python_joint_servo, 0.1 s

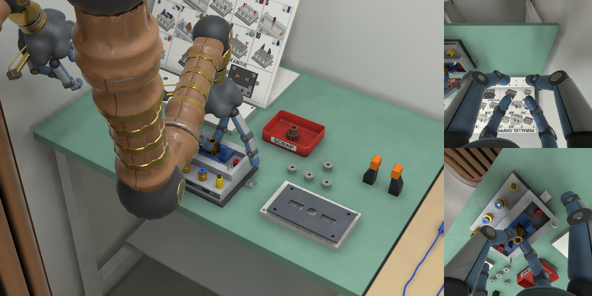R joints -34 7 6 94 0 -100 23, 523 8 85, 0 1 -100, 99 10 0, 12, tips 0 -17 178, 116 0 177, 0 15 178, -116 0 177. L joints 9 -37 3 144 3 -79 -48, 380 304 221, 46 6 -88, -72 61 -33, 50, tips 0 35 179, 35 0 179, 0 -35 179, -34 0 179. Torso joints 645. Base. Camera -348 -800 1102, 56 50 -66, 67 -74 0
right.servo_j([-0.599, 0.113, 0.098, 1.643, -0.006, -1.750, 0.395])
right.gripper.move(0.012)
right.move_thumb(0.000, -0.017, 0.178)
right.move_index(0.116, 0.000, 0.177)
right.move_middle(0.000, 0.015, 0.178)
right.move_ring(-0.116, 0.000, 0.177)
left.servo_j([0.161, -0.639, 0.052, 2.509, 0.057, -1.385, -0.836])
left.gripper.move(0.050)
left.move_thumb(0.000, 0.035, 0.179)
left.move_index(0.035, 0.000, 0.179)
left.move_middle(0.000, -0.035, 0.179)
left.move_ring(-0.034, 0.000, 0.179)
torso.move(0.645)
base.move(0.000, 0.000, 0.000)

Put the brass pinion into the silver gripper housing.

right.servo_j([-0.598, 0.113, 0.098, 1.634, -0.006, -1.740, 0.395])
right.gripper.move(0.000)
right.move_thumb(0.000, -0.004, 0.171)
right.move_middle(0.000, -0.004, 0.167)
left.gripper.move(0.049)
left.move_thumb(0.000, 0.034, 0.178)
left.move_index(0.035, 0.000, 0.178)
left.move_middle(0.000, -0.034, 0.178)
left.move_ring(-0.034, 0.000, 0.178)
